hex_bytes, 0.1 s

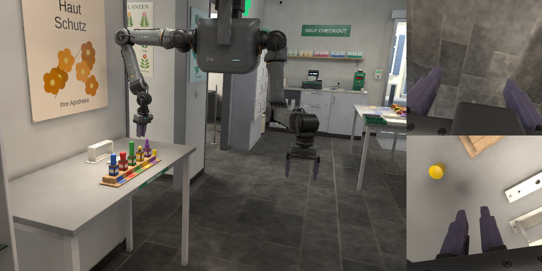R -348 465 1854, -12 99 5, -64 -4 -76, 20. L 399 448 1217, 0 100 0, -96 0 29, 94. Base. Camera 1473, 1 24 97, 100 -3 0

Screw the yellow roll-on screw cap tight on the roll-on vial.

87379186681884083EC84800800800800800800000800800800
